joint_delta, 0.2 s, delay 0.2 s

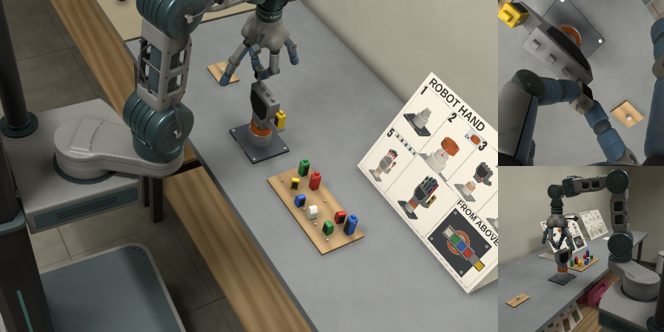R joints 34 -52 -1 106 -6 74 -70, 498 21 1065, 0 3 -100, -6 100 3, 12, tips 0 -15 155, 98 0 156, 0 16 156, -97 0 156. Torso joints 594. Base. Camera -135 -1031 2044, 35 58 -73, 90 -43 9

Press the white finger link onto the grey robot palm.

R502501501504497496504488t500526483i500500500m500459466r500500500 B500500500
